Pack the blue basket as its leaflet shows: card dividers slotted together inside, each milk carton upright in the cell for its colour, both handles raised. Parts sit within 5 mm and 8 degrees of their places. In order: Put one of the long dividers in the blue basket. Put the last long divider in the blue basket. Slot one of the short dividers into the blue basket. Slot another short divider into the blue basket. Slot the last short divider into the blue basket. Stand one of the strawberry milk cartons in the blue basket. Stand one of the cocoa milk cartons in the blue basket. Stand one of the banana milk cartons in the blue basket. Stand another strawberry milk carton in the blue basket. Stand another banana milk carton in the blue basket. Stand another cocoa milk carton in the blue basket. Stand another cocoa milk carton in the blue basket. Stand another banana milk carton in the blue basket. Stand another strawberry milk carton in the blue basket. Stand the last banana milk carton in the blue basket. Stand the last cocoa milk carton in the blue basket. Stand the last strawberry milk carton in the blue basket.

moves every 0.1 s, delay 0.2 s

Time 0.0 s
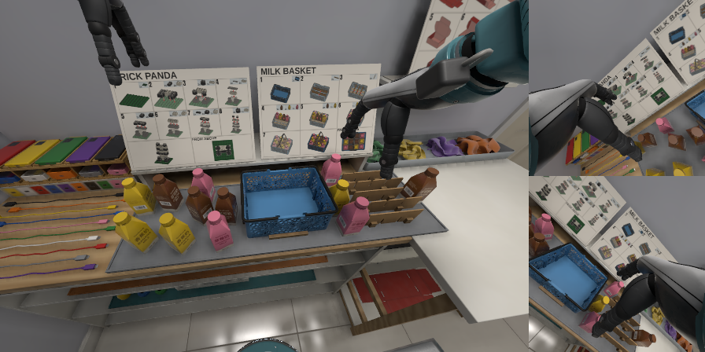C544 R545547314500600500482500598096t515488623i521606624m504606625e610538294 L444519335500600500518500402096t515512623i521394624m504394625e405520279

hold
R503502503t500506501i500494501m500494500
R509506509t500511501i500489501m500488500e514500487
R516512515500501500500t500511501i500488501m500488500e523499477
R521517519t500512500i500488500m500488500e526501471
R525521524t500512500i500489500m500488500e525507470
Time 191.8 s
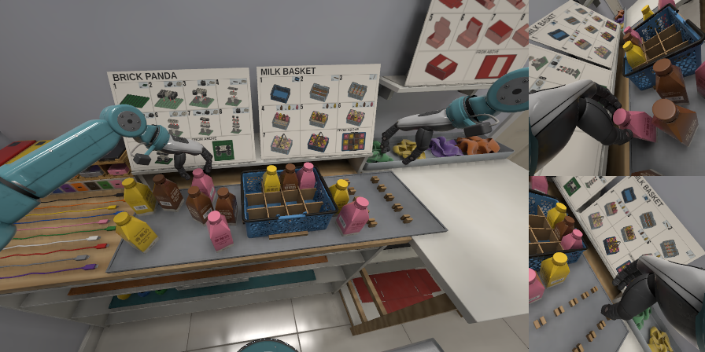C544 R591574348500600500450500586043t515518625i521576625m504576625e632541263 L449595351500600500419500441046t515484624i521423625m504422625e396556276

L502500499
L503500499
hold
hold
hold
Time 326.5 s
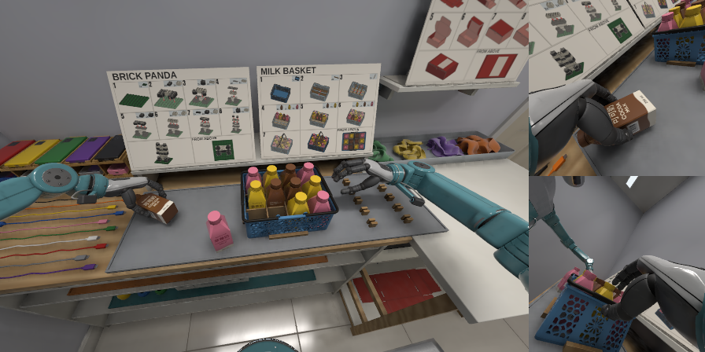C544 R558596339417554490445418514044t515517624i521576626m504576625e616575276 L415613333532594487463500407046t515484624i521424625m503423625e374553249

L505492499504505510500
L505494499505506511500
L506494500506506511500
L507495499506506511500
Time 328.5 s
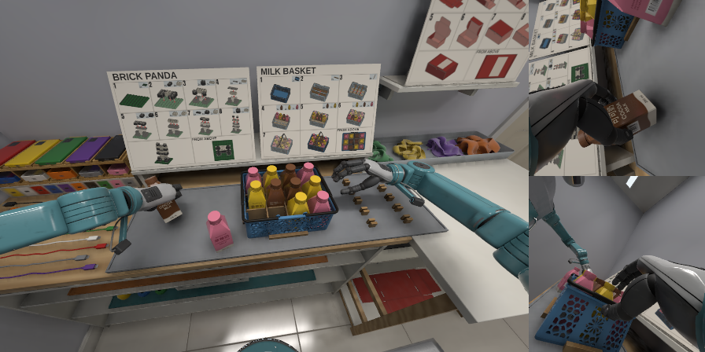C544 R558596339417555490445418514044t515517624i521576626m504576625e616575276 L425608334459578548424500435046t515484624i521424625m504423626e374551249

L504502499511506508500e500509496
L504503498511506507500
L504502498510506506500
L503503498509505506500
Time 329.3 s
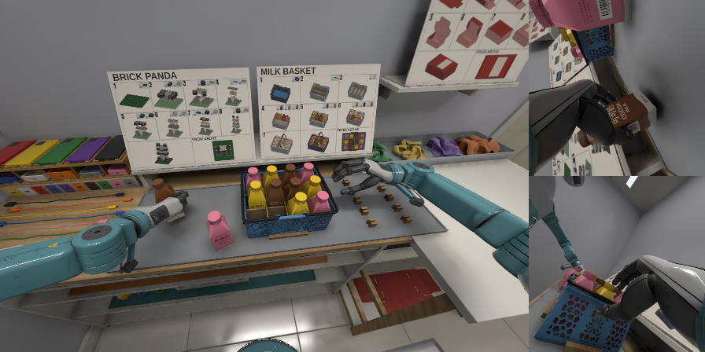C544 R558596339417555490445418514044t515517624i521576626m504576625e616575276 L428610334456549575414500449046t515484624i521424625m504423626e374559245

L503501499505503503500
L501500499
hold
hold
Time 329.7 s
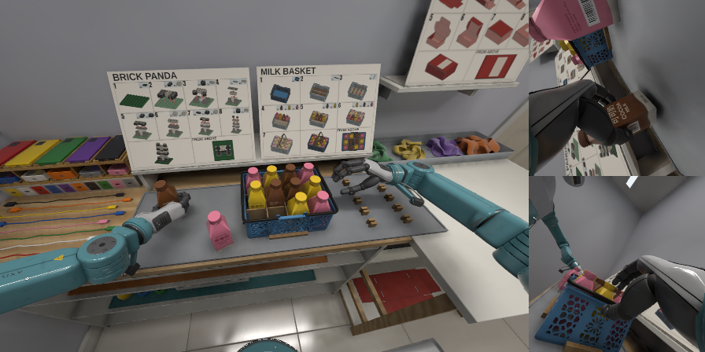C544 R558596339417555490445418514044t515517624i521576626m504576625e616575276 L429610334458540582411500454046t515484624i521424625m504423626e374562244

hold
L500501500
L500502501
L500504501
L500505500
L500505500
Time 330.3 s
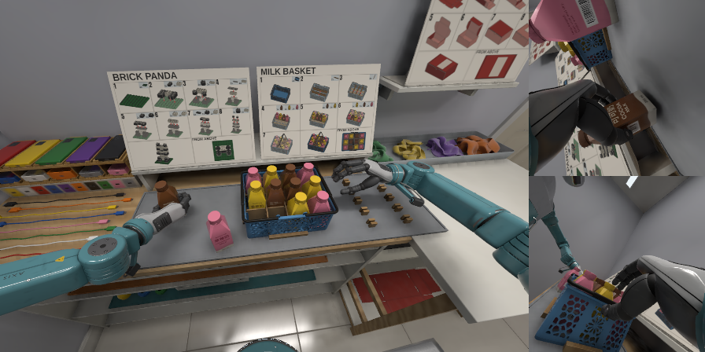C544 R558596339417555490445418514044t515517624i521576626m504576625e616575276 L429611334458539582411500454046t515484624i521424625m504423626e374562244

L501504500
hold
hold
hold
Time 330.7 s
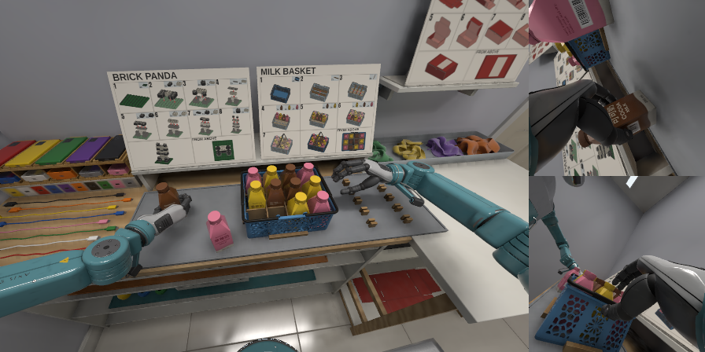C544 R558596339417555490445418514044t515517624i521576626m504576625e616575276 L429613334458539582411500454046t515484624i521424625m504423626e374563244

Lt500484498i500510499m500506499
Lt501500500i500501500m500501500
L500500500t500501500i500499500m500499500
Lt500501500i500498500m500498500
Lt499501500i500498500m500497500
Lt500502500i500497500m500497500
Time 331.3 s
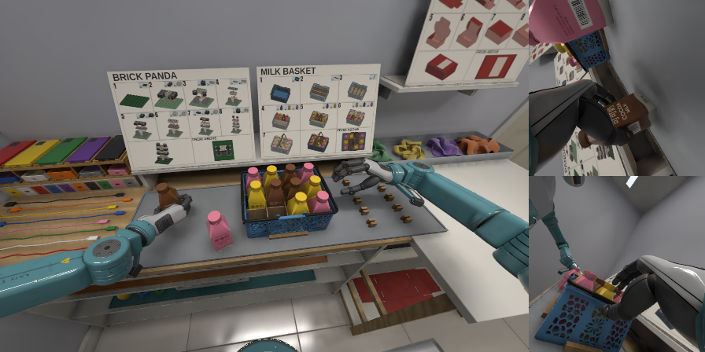C544 R558596339417554490445418514044t515517624i521576626m504576625e616575276 L429613334458539582411500454050t516487624i521422625m504422626e374564244

Lt500507500i500492500m500492500
Lt500511500i500487500m500488500
Li500490500
Lt500505500
hold
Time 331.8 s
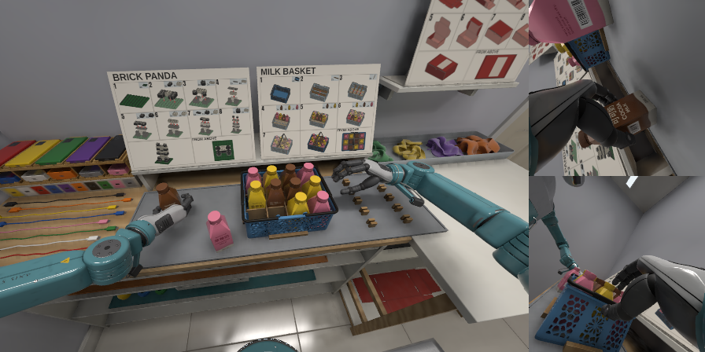C544 R558596339417554490445418514044t515517624i521576626m504576625e616575276 L429613334458539582411500454065t515493625i521414626m504414626e374564244

hold
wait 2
L500497500499498498500
L500494500497497496500
L500488500496497495500
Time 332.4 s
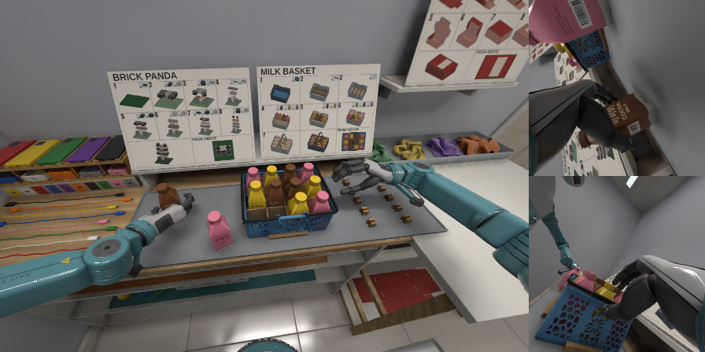C544 R558596339417554490445418514044t515517624i521576626m504576625e616575276 L429613334458539582411500454075t515499625i521409626m504408626e374564244

L500485499495496495500
L500485499494496494500
L501487499494495494500
L501489500494495493500
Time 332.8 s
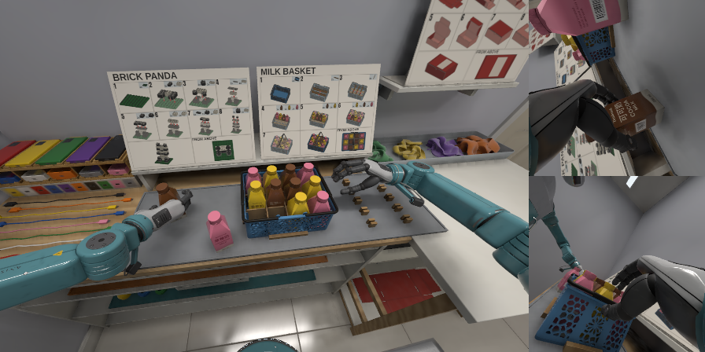C544 R558596339417554490445418514044t515517624i521576626m504576625e616575276 L429609334457546577414503450075t515499625i521409626m504408626e374561244

L501489501494495492500e500488506
L500490501493494492500
L500491500492494492500
L500491501492494491500
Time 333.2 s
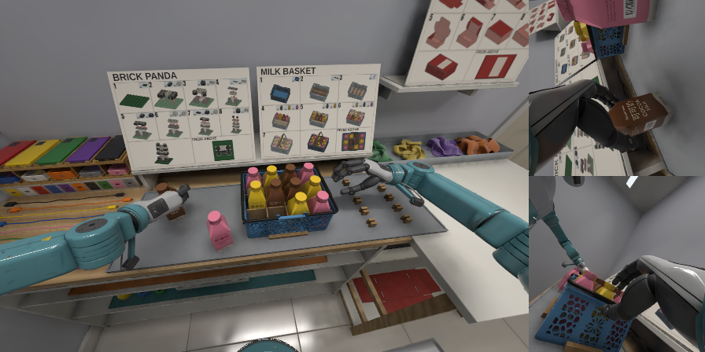C544 R558596339417554490445418514044t515517624i521576626m504576625e616575276 L429604334457557570418507443075t515499625i521409626m504408626e373556246

L499490501492493491500
L499491501492493491500
L500492502492493491500
L500492502492493490500
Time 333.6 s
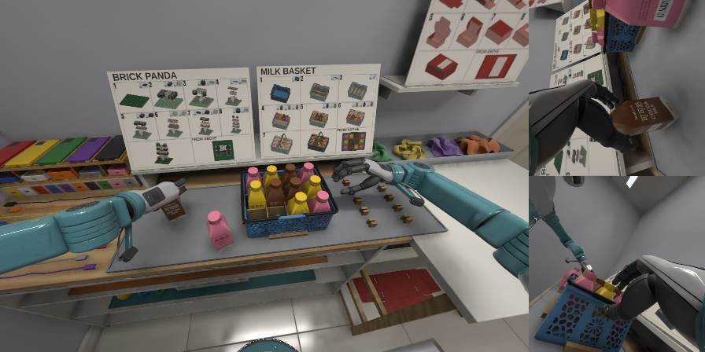C544 R558596339417554490445418514044t515517624i521576626m504576625e616575276 L429601333459570558425510435075t515499625i521409626m504408626e373552248

L500493501491493490500
L499494501492493490500
L499495502492493491500
L499495502492493491500
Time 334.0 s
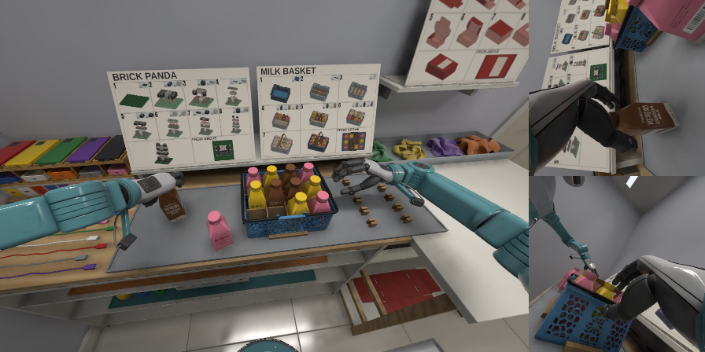C544 R558596339417554490445418514044t515517624i521576626m504576625e616575276 L429598333465582545433511426075t515499625i521409626m504408626e374549249

L499495502491493490500
L498496503492493491500
L499496503492494491500
L500497502492494491500
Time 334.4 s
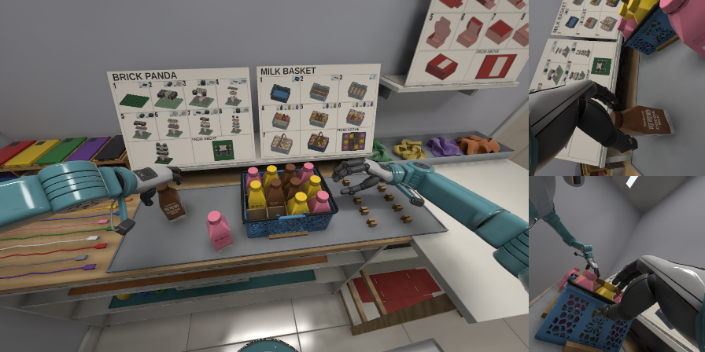C544 R558596339417554490445418514044t515517624i521576626m504576625e616575276 L429596334473591531443511418075t515499625i521409626m504408626e374547251

L499497502493494491500
L498498502493494492500
L498498502493495492500
L499499502494495493500
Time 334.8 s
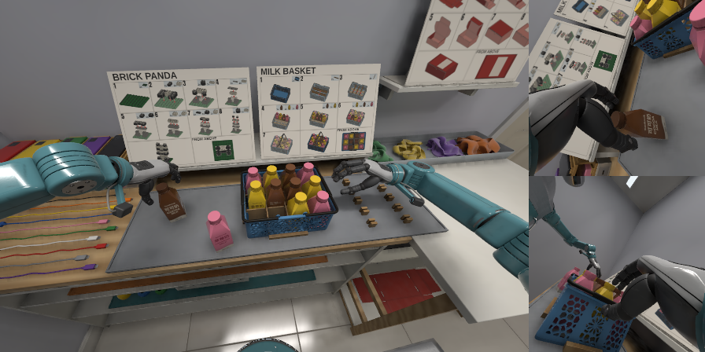C544 R558596339417554490445418514044t515517624i521576626m504576625e616575276 L429595334483597518452508413075t515499625i521409626m504408626e375546252

L499499502494495494500
L499499501494495494500
L498499501495496494500
L498500502496496495500
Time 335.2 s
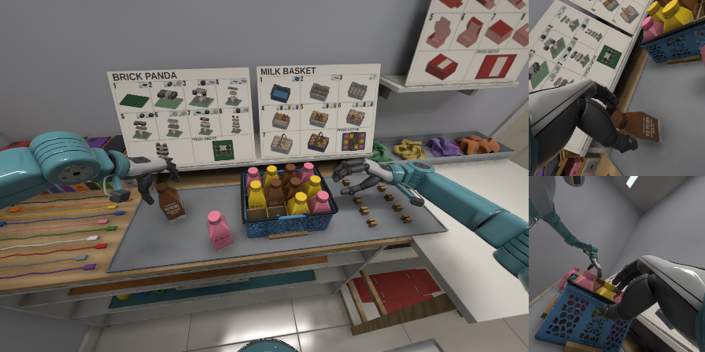C544 R558596339417554490445418514044t515517624i521576626m504576625e616575276 L429595334492599508459504409075t515499625i521409626m504408626e375545253

L498500502497497496500
hold
L500500500499499499500
L500500500e500496500
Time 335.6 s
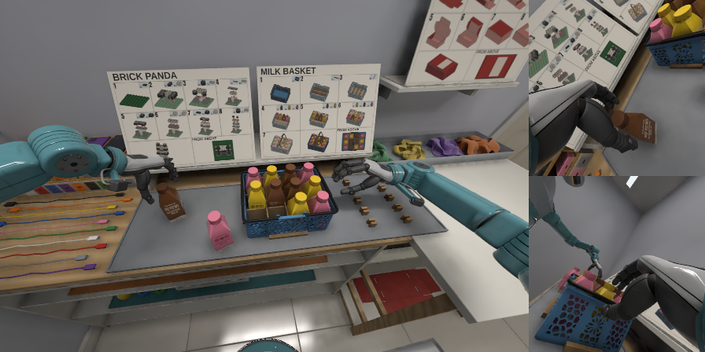C544 R558596339417554490445418514044t515517624i521576626m504576625e616575276 L428595335500600501465501406075t515499625i521409626m504408626e376545254

L500500500500500500500
hold
Lt500498500i500502500m500502500
L498501501t500492500i500508500m500508500
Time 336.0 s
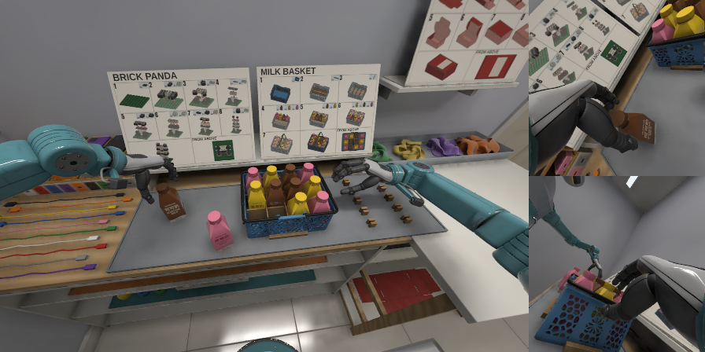C544 R558596339417554490445418514044t515517624i521576626m504576625e616575276 L428595335501600500466500406075t515499625i521409626m504408626e376544254

L497502502t500489500i500511500m500512500
Lt500489500i500511500m500512500
Lt500490500i500506500m500505500
Lt500497500i500505500m500506500
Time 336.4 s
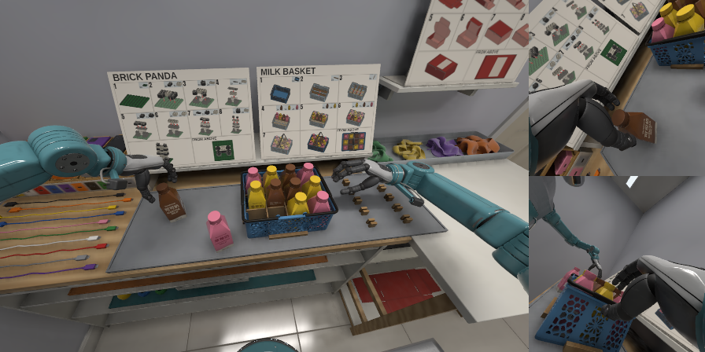C544 R558596339417554490445418514044t515517624i521576626m504576625e616575276 L428595335500600500465500406062t515492625i521416626m504415626e376544254

Lt500497500i500504500
Lt500501500i500501500m500501500
Lt500495499i500504499m500502499
Lt500498500i500503500m500504500
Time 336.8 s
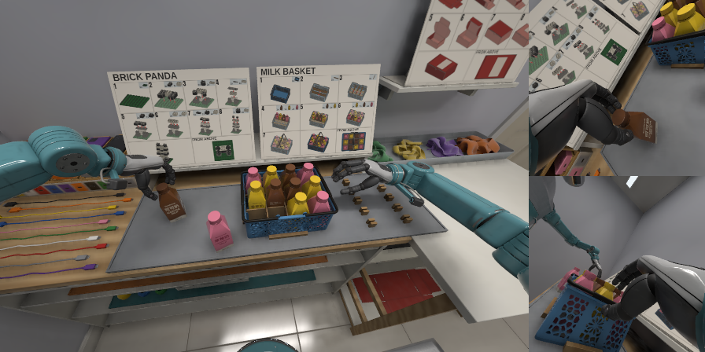C544 R558596339417554490445418514044t515517624i521576626m504576625e616575276 L428595335500600500465500406046t515485625i521423626m504424626e376545254

Lt500495500i500505500m500506500
Lt500496500i500504500m500505500
Lt500495500i500505500m500506500
Lt500496500i500505500m500506500
Lt500496500i500504500m500505500
